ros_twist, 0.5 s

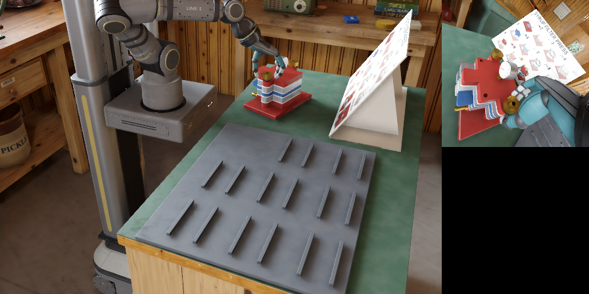R 392 50 126, 0 0 -100, 94 35 0, 44, tips 13 11 104, 18 67 105, 3 68 105. Base. Camera 728 -1112 657, -32 77 -55, 92 38 -1

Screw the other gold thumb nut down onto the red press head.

twist: {linear: {x: 0.000, y: 0.001, z: 0.000}, angular: {x: 0.00, y: 0.00, z: 0.00}}
gripper: {position: 0.010}
thumb: {thumb_x: 0.000, thumb_y: 0.035, thumb_z: -0.003}
index: {index_x: -0.002, index_y: -0.033, index_z: -0.003}
middle: {middle_x: 0.000, middle_y: -0.025, middle_z: -0.001}
cmd_vel: {linear: {x: 0.000, y: 0.000}, angular: {z: 0.000}}
